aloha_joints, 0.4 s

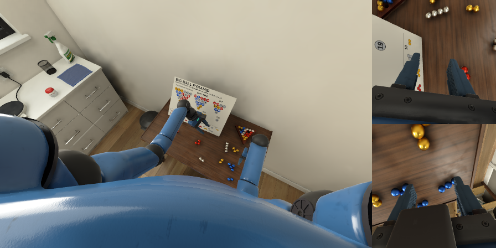R joints 18 -5 97 -9 -110 3, 314 -326 59, -33 -4 -94, -36 -92 17, 69. L joints -16 19 70 40 -88 71, 496 -51 116, -16 -63 -76, -85 48 -22, 49. Torso joints 796. Base. Head 9 62. Camera 94 10 903, 47 7 -88, 15 -99 0
[-0.275, 0.328, 1.227, 0.703, -1.539, 1.231, 0.52, 0.319, -0.086, 1.692, -0.153, -1.914, 0.056, 0.73, 0.796, 0.000, 0.000, 0.000, 0.150, 1.078]

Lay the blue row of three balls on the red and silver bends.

[-0.275, 0.328, 1.226, 0.702, -1.539, 1.231, 0.52, 0.416, -0.152, 1.714, -0.189, -1.944, -0.436, 0.73, 0.796, 0.000, 0.000, 0.000, 0.151, 1.078]
